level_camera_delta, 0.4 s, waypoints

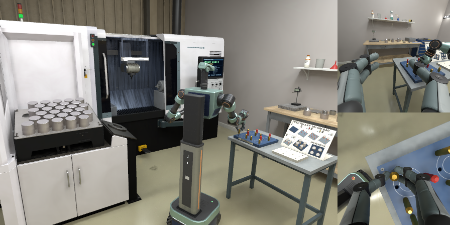R 823 828 2463, -4 94 33, 98 -3 20, 10, tips 0 -16 145, 12 10 146, -12 14 147. L 488 598 2593, 97 0 25, 25 1 -97, 66, tips 0 42 145, 12 -41 147, -12 -41 147. Base. Camera 926, 0 25 97, 100 -2 0

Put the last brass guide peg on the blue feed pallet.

R500508501497500497490t500507497i500497499m500492497 L500500500500500500501t500501500i500499500m500499500 B500500500
